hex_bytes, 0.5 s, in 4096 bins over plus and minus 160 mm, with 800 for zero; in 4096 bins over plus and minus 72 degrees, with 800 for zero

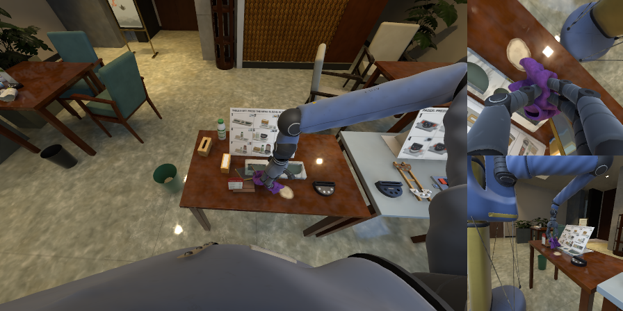R 183 695 358, -1 100 -1, -82 -1 -58, 7, tips 0 -17 176, 15 12 177, -15 14 178. Base. Camera 1587, 0 80 60, 100 0 0

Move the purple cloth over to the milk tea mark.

8357678EE800800800FFF800800800800800800800800800800800800
